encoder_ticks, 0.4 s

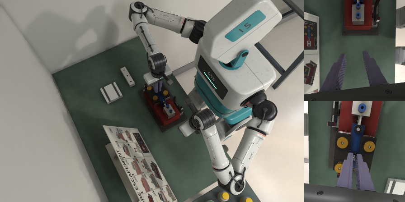R joints 103 46 -91 129 102 -91 -7, 328 -156 962, 0 0 -100, 100 1 0, 8. L joints 70 33 -40 128 -82 115 -172, 334 106 1034, 4 -27 -96, -99 -15 0, 40. Torso joints 337. Base. Camera 632 372 2118, -19 -38 -91, -88 48 -1
3222,2573,1010,3519,3213,1015,1966,8,2842,2428,1598,3500,1111,3356,88,40,337,0,0,2048

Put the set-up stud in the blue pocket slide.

3217,2577,1007,3524,3207,1019,1966,7,2842,2428,1598,3500,1111,3356,87,40,337,0,0,2048
